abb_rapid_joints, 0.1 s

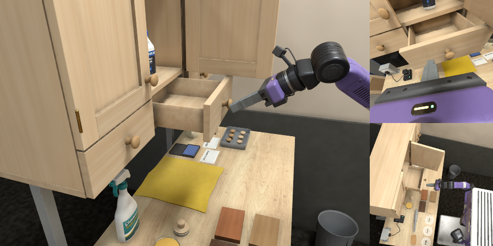R joints 99 80 -56 125 76 -73 -154, 764 -306 1403, 83 -6 -56, -7 -100 -1, 0. Torso joints 578. Camera 634 450 1722, 32 -84 -44, -94 -34 -2
MoveAbsJ [99.2,80.3,-56.2,124.7,76.2,-72.6,-153.6], vmax, fine, tool0;
g_MoveTo 0.0;
Set_torso [577.8];

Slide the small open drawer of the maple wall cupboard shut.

MoveAbsJ [98.7,76.9,-59.3,125.4,72.4,-70.9,-154.6], vmax, fine, tool0;
g_MoveTo 0.4;
Set_torso [580.7];
